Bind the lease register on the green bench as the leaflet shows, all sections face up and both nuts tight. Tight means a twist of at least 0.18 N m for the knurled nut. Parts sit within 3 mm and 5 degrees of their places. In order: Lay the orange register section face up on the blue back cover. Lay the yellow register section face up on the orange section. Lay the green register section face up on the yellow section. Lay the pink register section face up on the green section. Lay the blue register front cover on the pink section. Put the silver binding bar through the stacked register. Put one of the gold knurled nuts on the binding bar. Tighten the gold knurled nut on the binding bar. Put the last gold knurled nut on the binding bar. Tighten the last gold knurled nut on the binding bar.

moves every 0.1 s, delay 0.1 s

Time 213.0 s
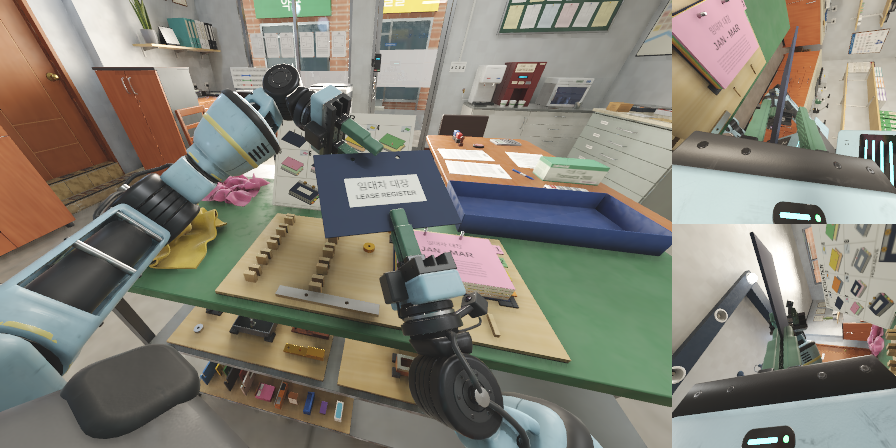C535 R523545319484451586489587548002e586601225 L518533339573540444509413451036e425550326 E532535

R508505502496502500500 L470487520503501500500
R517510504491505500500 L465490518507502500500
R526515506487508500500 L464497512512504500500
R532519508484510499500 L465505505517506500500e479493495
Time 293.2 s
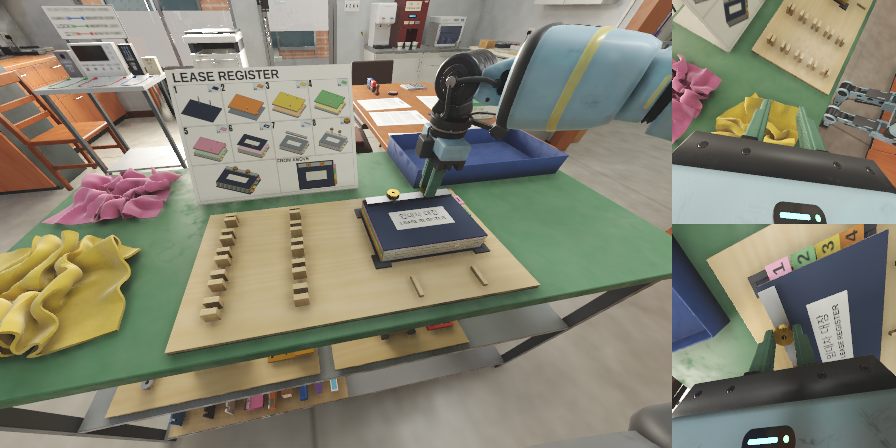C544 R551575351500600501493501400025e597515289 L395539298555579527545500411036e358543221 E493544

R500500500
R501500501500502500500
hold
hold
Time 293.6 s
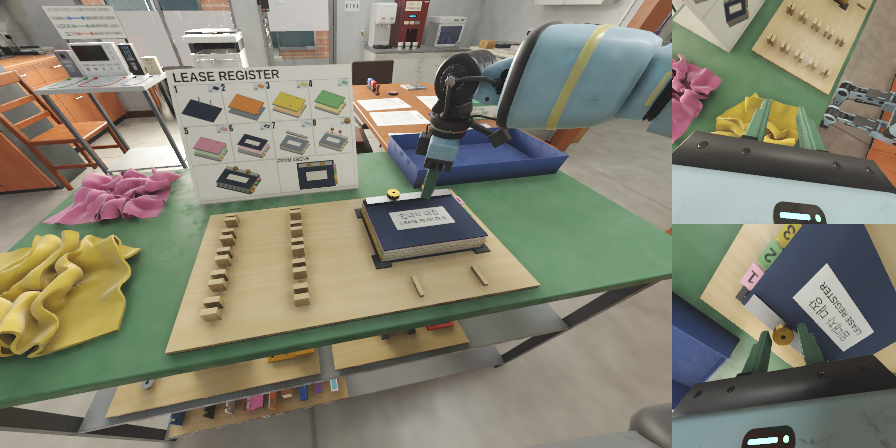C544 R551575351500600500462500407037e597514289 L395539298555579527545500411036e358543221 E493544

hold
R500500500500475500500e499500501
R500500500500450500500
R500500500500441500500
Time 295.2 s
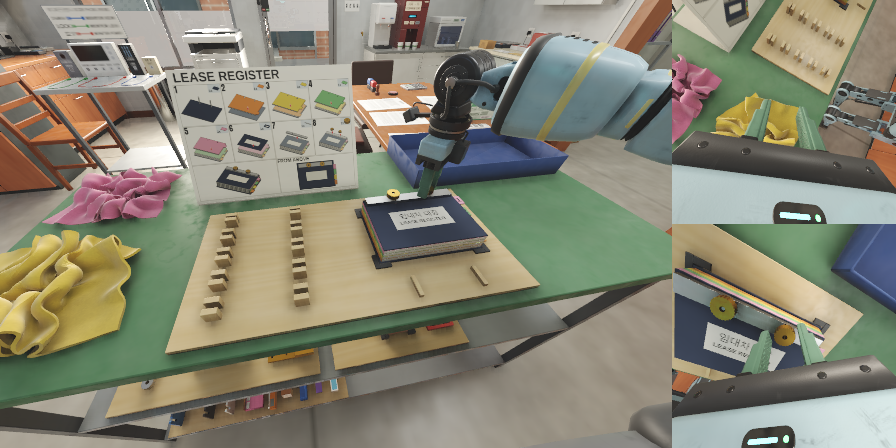C544 R551575351500600500555500583037e599522290 L395539298555579527545500411036e358543221 E493544

R500500500500440500500
R500500500500440500500
R500500500499441500500e499502501
R500500500499441500500
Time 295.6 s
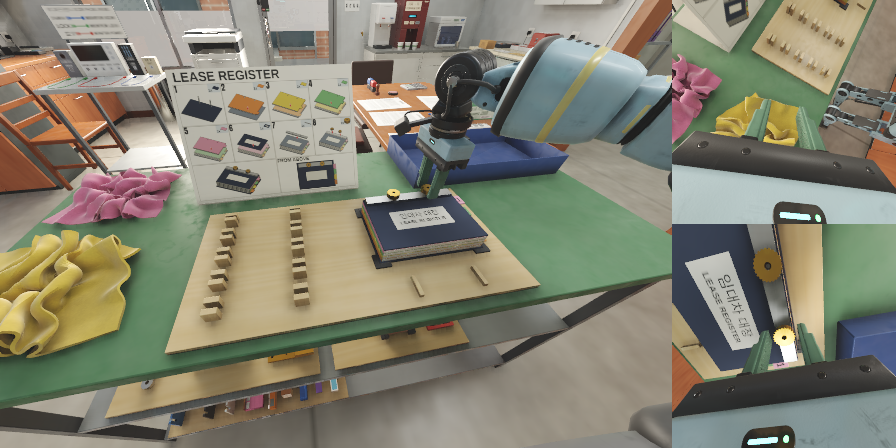C544 R551575351500600500469500595037e600524291 L395539298555579527545500411036e358543221 E493544

R499500500500440500500
R500501500500441501500
R500500500500443500500
R500500500500443500500e500501500
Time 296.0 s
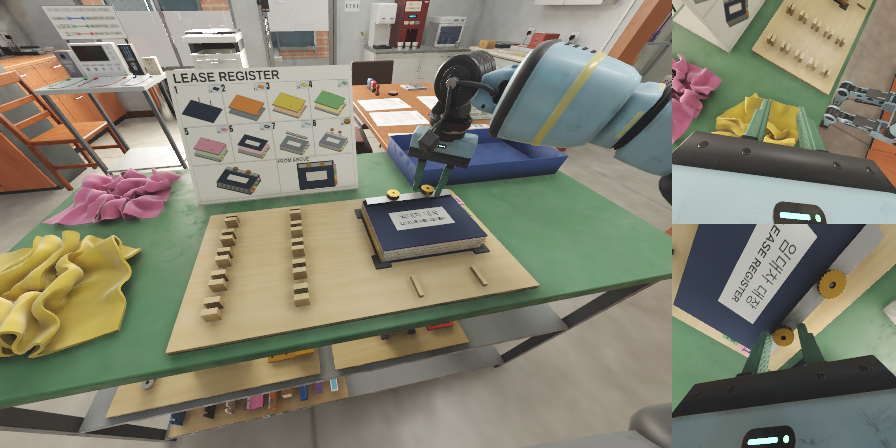C544 R551575351500600500411500546037e600526291 L395539298555579527545500411036e358543221 E493544

R500500500500445500463
R500499500500463500500
R500500500499485500500
R499500500500497500500
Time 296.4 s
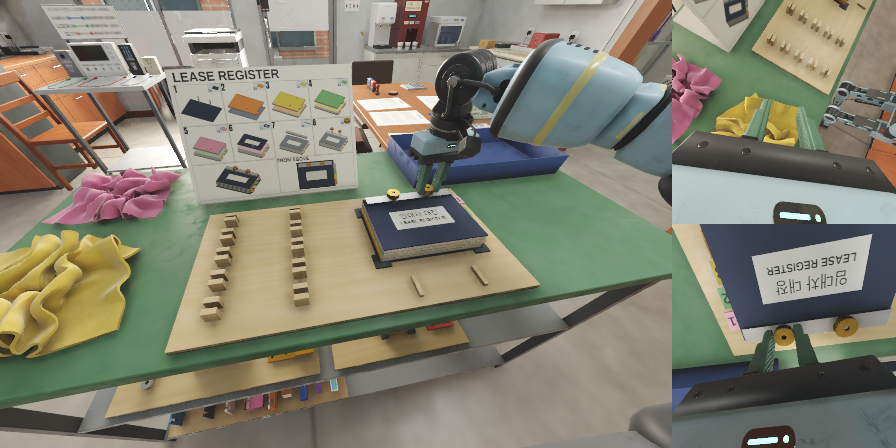C544 R552574351500600500403500475027e600527291 L395538298555579527545500411036e358543221 E493544

hold
hold
R499500500500524500500
R499500500500547500500
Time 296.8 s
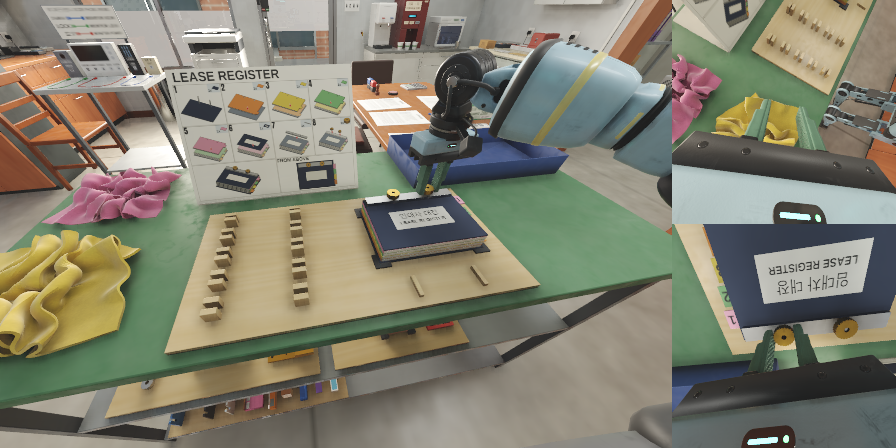C544 R552574351500600500404500472027e600527291 L395538298555579527545500411036e358543221 E493544

R499500500500557500500e499494499
R499500500500559500500
R500500500500560500500
R500500500500560500500
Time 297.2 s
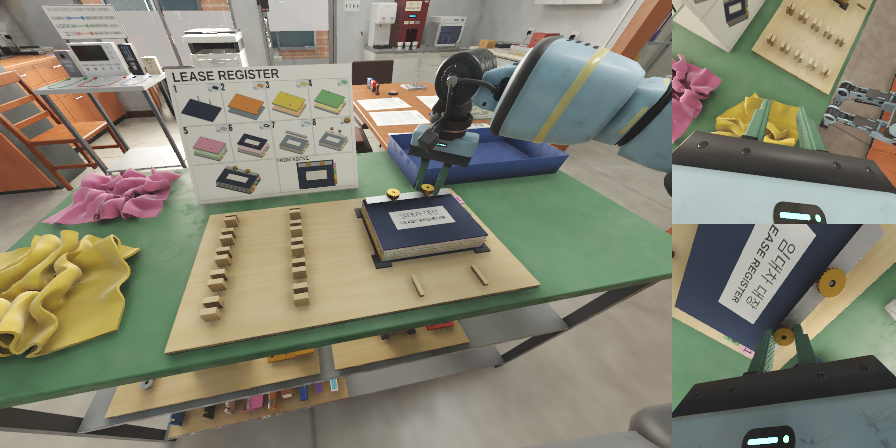C544 R551574351500600500418500557027e599525291 L395538297555579527545500411036e358543221 E493544

R500500500500560499500
R500500500500559499500e499495499
R500500500500559499500
R500500500500560499500
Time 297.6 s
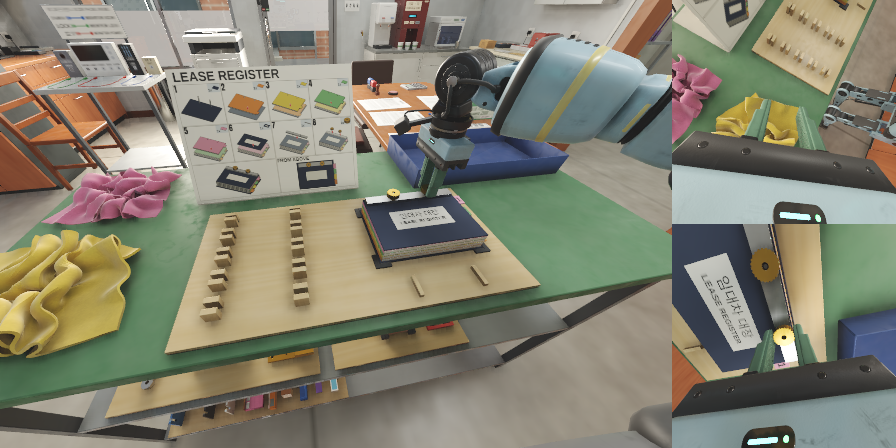C544 R551574351500600500482500598027e599524291 L395538298555579527545500411036e358543221 E493544

R500500500500560500500e499494499
R500500499500560500500
R500500499500560499500
R500500499500560499500
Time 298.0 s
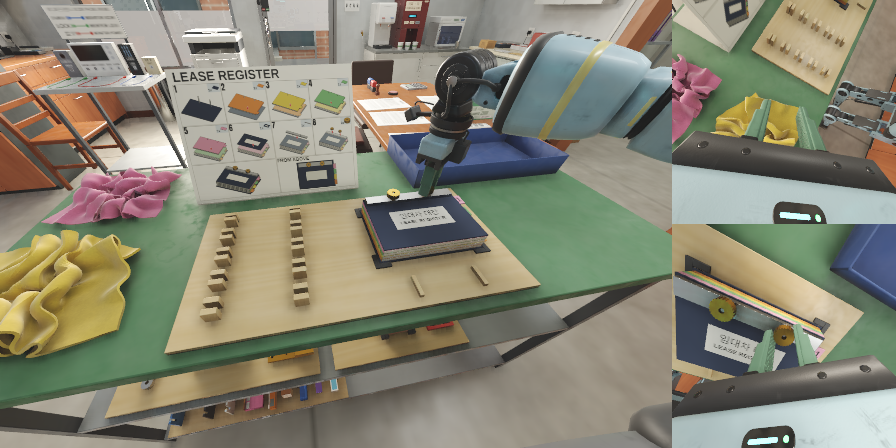C544 R551574351500600500574500567027e599522290 L395538297555579527545500411036e358543221 E493544

R500501499500559499500
R500501499500559499500e498493499
R500501499500560499500
R499501499500560499500
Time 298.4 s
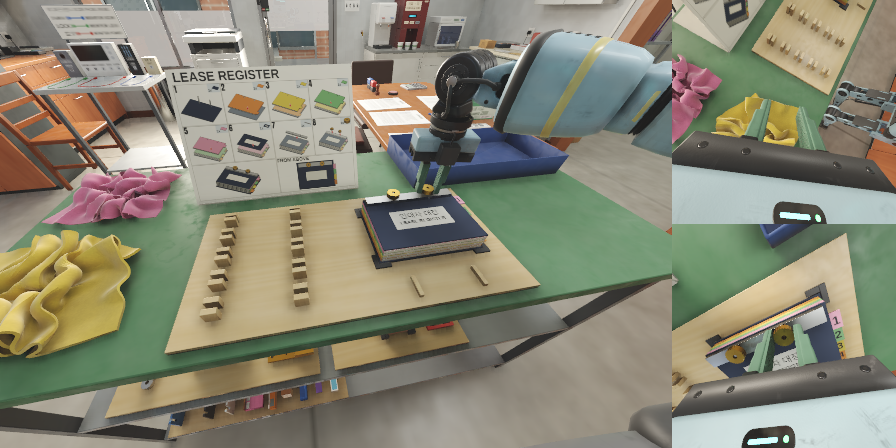C544 R551575351500600500599500484027e599520290 L395538298555579527545500411036e358543221 E493544

R499501499500559499500
R499501499500559499500e497493499
R499501499499560499500
R499501499499560500500
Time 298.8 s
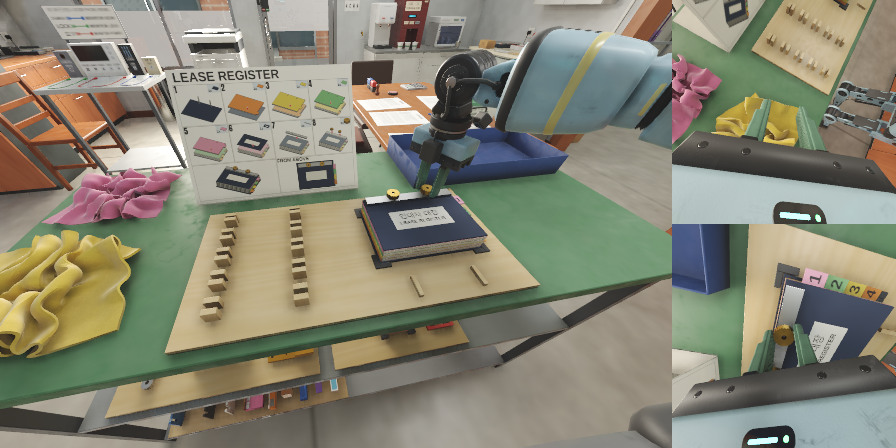C544 R552575351500600501549501413027e598518289 L395539298555579527545500411036e358543221 E493544

R499501499500559500500e497491498
R499501499500557500515
R499501499500537500510
R500500500500514500500
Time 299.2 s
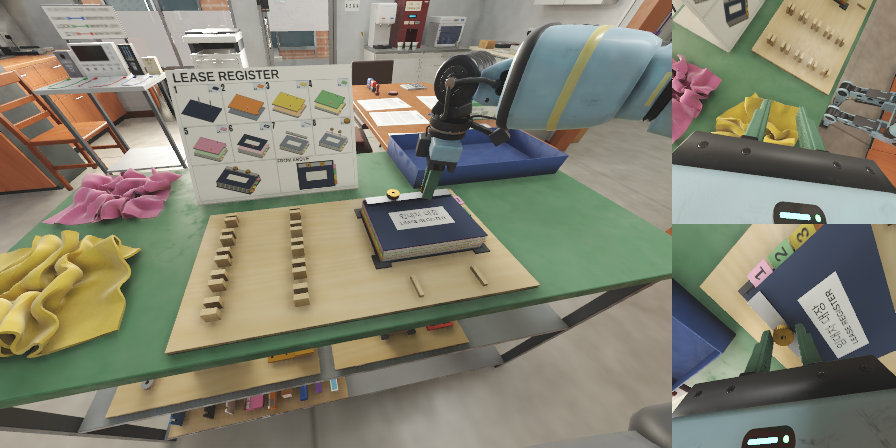C544 R551575351500600500475500403032e597514289 L395539298555579527545500411036e358543221 E493544

hold
hold
hold
R500500500500475500500
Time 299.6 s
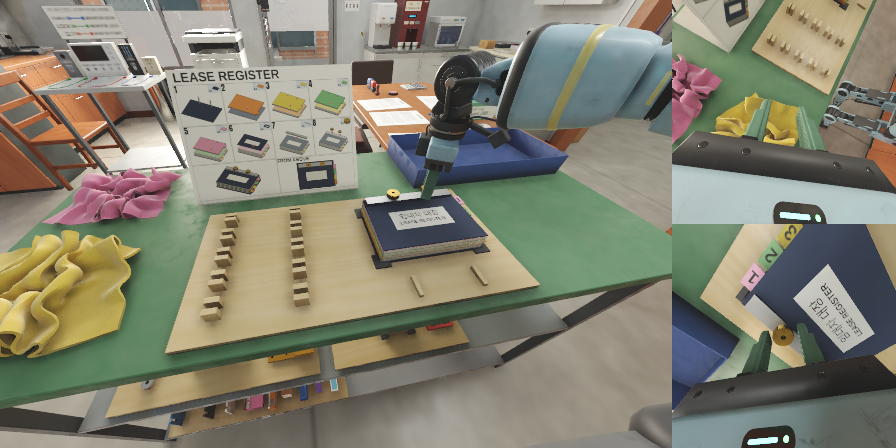C544 R551575351500600500463500407037e597514289 L395539298555579527545500411036e358543221 E493544

R500500500500450500500
R500500500500441500500
R500500500500441500500
R500500500500440500500e501505502
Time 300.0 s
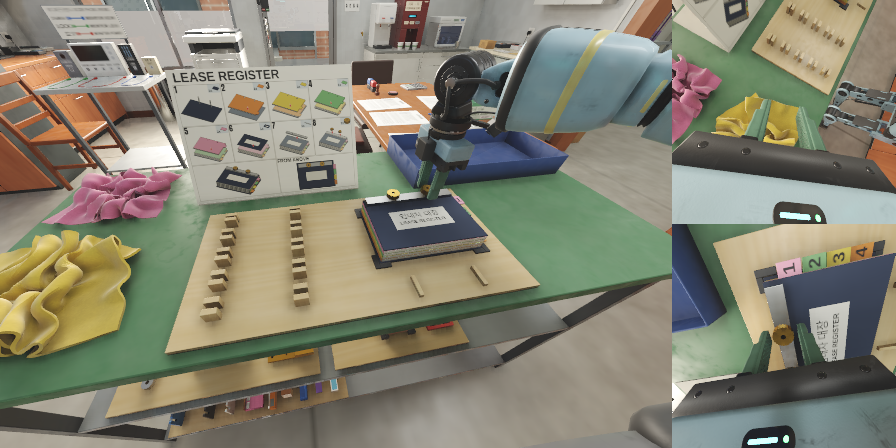C544 R551575351500600500531500405037e598517289 L395539298555579527545500411036e358543221 E493544

R500500500500440500500
R500500500499440501500
R500501500499440500500
R500500501500441500500e500504501
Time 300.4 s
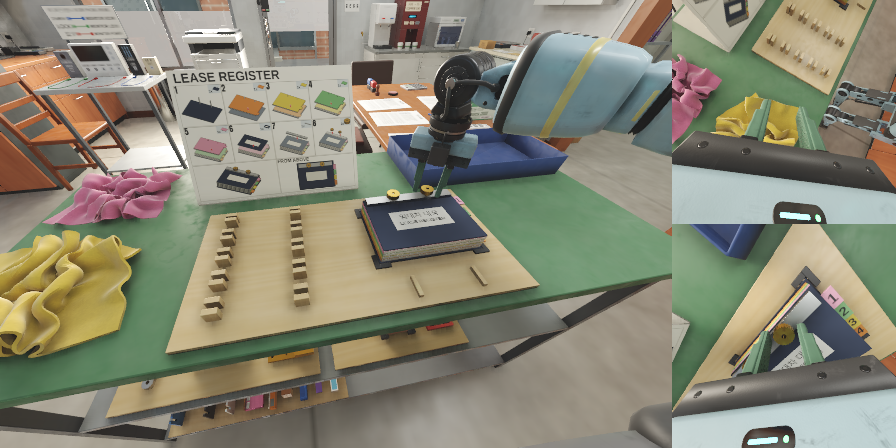C544 R551575351500600500594500466037e598520290 L395539298555579527545500411036e358543221 E493544

R500499500500441501500
R500500500500440501500
R500500500500440501500e501504501
R500500500500440500500
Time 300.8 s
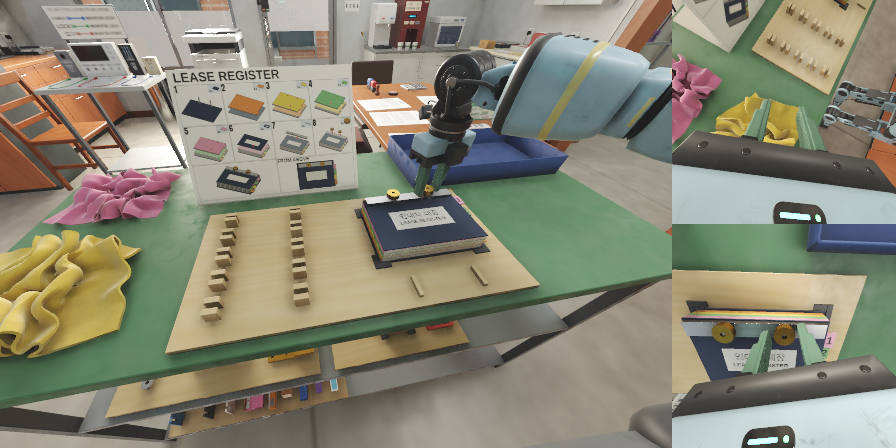C544 R551575351500600500591500542037e599522290 L395539298555579527545500411036e358543221 E493544

R500500500500441500500
R500500500500441500500
R500500500500440501500e501501500
R500500500500440500500
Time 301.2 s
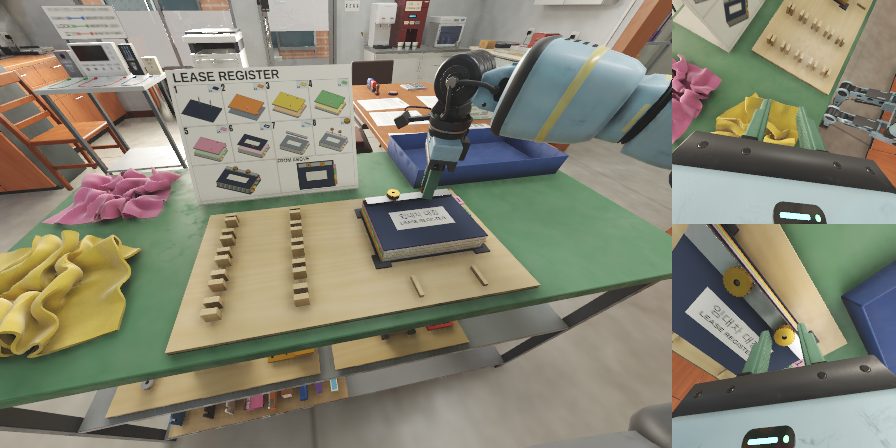C544 R551575351500600500513500599037e599524291 L395539298555579527545500411036e358543221 E493544

R500500500500441500500
R500500500499442500500
R500500500499442500500
R499500500500442501500
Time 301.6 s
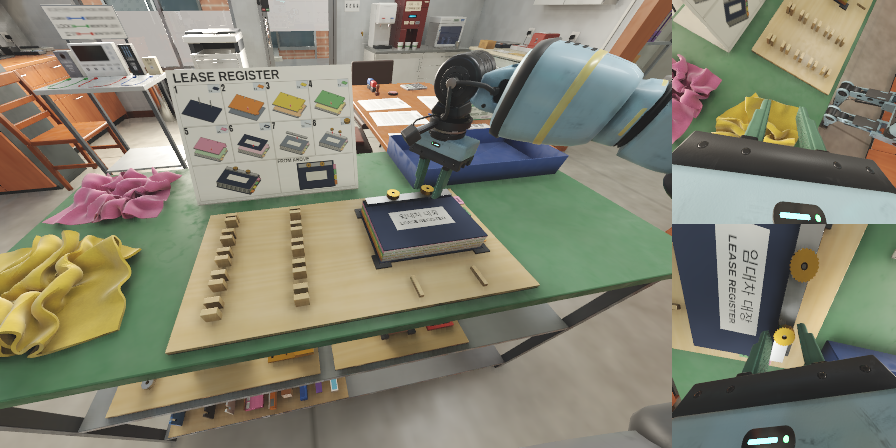C544 R551575351500600500432500573037e599525291 L395539298555579527545500411036e358543221 E493544

R500500500500443501500e501502500
R500500500500444500500
R500499500500444500463
R500500500500460500500
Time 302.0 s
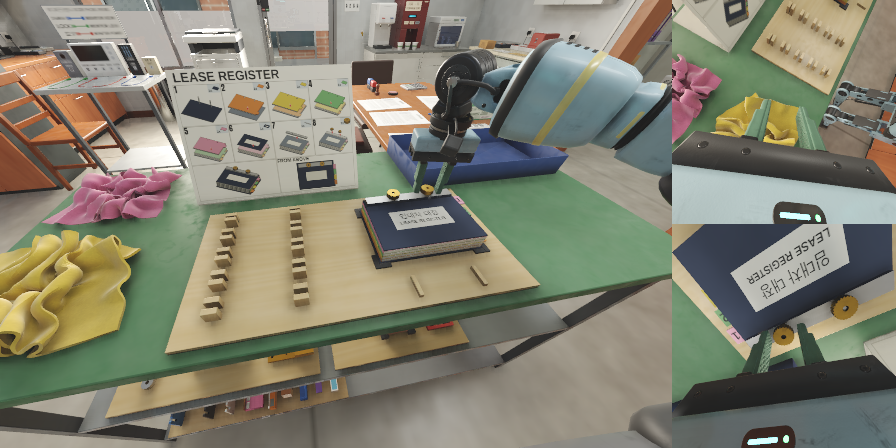C544 R551575351500600500400500496037e600527291 L395539298555579527545500411036e358543221 E493544

R500500501500483500500
hold
hold
hold
R499500500500524500500
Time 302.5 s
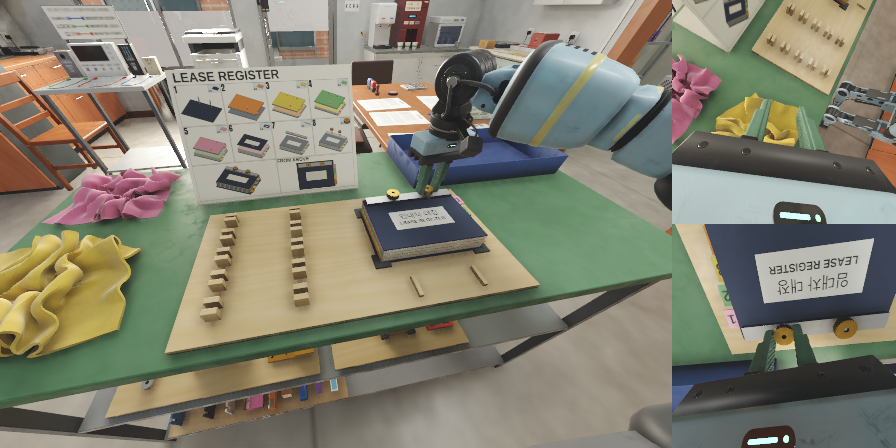C544 R551575351500600500404500471025e600528291 L395539298555579527545500411036e358543221 E493544

R499500500500548500500e499496500
R499500500500558500500
R499501500500559499500
R499501500500559499500e499493498
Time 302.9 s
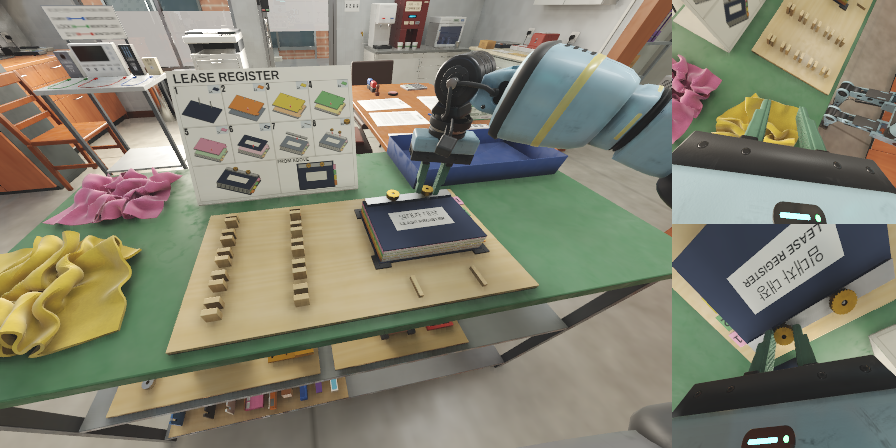C544 R551575351500600500404500527025e600527291 L395539298555579527545500411036e358543221 E493544

R499501500500560499500
R499501500500560499500
R500501500500559500500
R499501500500559500500
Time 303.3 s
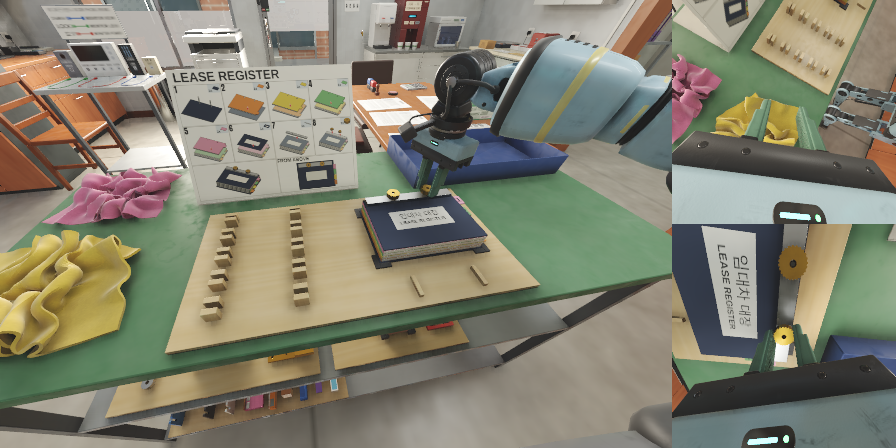C544 R551575351500600500461500592025e599524291 L395539298555579527545500411036e358543221 E493544

R499501500500560500500e499495499
R499501500500560500500
R500501500500560499500
R500501500500560499500
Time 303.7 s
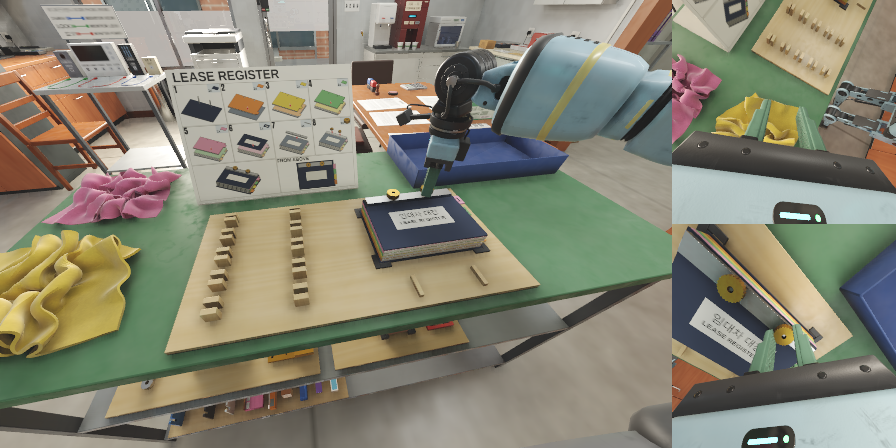C544 R551574351500600500547500588025e599523290 L395538298555579527545500411036e358543221 E493544

R500501499500560499500e499495499
R499501499500559499500
R499501499500559499500
R499501499500560499500e498494499
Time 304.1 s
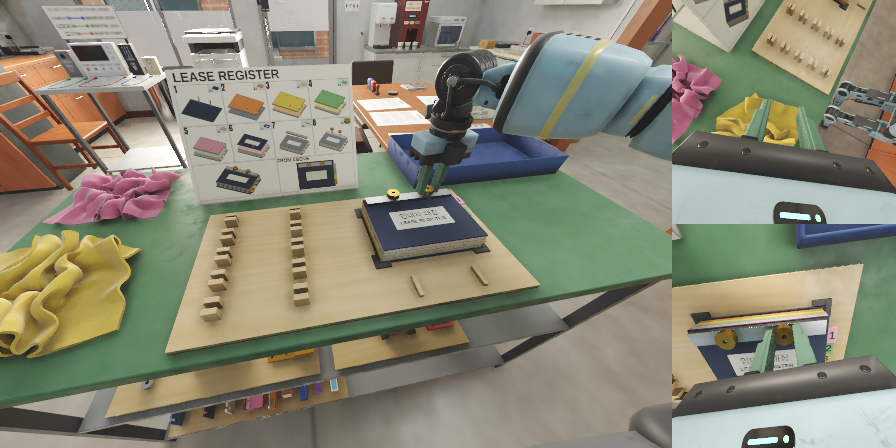C544 R551575351500600500598500518025e599521290 L395539298555579527545500411036e358543221 E493544

R500501499500560499500
R500501499500560499500
R499501499500559499500e496491499
R499501499499560499500
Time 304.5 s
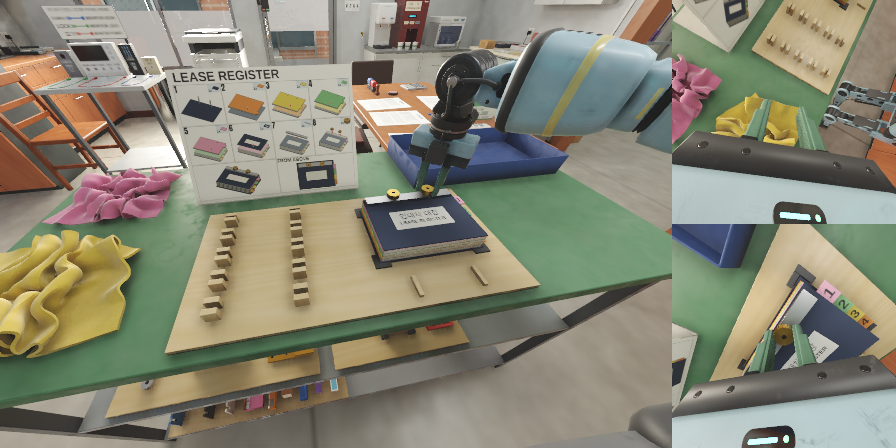C544 R552575351500600501576501435025e599519290 L395539298555579527545500411036e358543221 E493544

R499501499499560499500
R499501499499559499500
R500501499500557500514
R500501499500538500512
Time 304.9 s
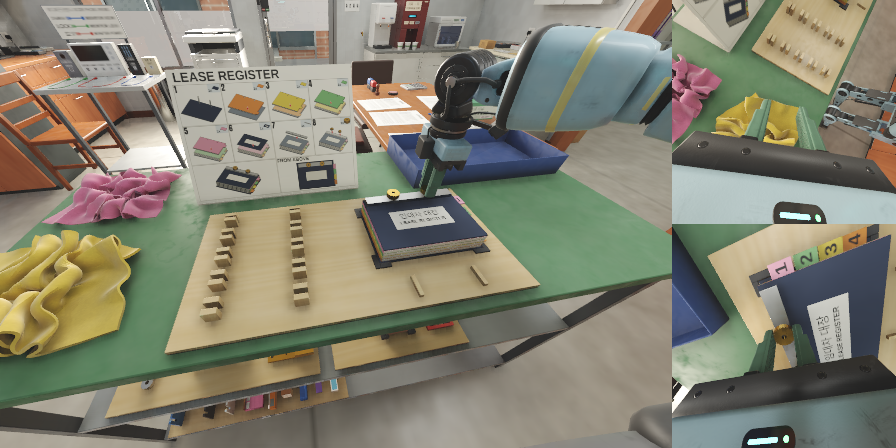C544 R551575351500600500496500400025e597516289 L395538298555579527545500411036e358543221 E493544

hold
hold
hold
hold
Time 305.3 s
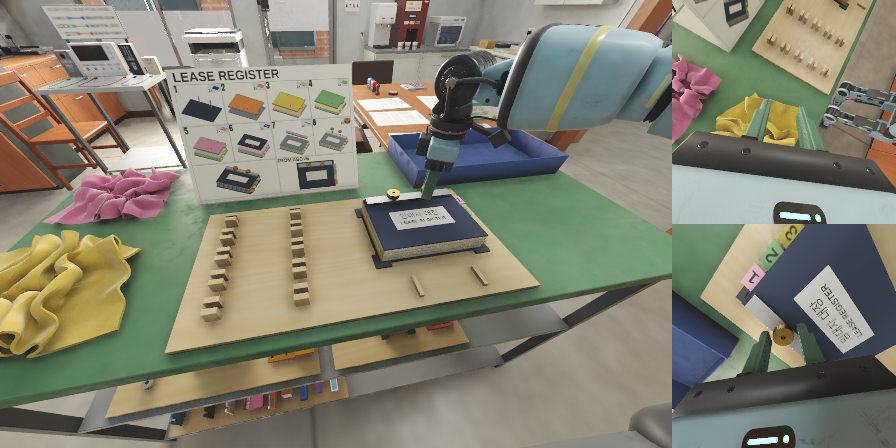C544 R551575351500600500464500407037e597515289 L395539298555579527545500411036e358543221 E493544

R500500500500475500500
R500500500500451500500e500503502
R500500500499442500500
R500499501500440500500
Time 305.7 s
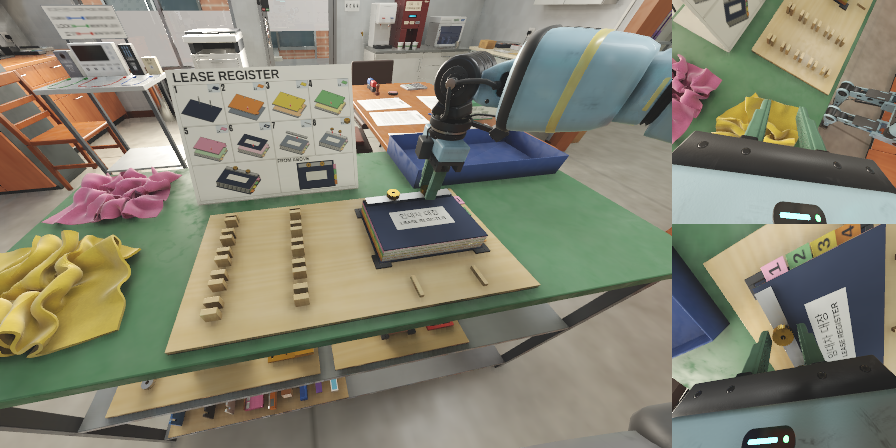C544 R551575351500600500510500400037e597516289 L395539298555579527545500411036e358543221 E493544

R500500500500440500500
R500501500500440500500
R500500500500440501500e502505501
R500500500500441501500
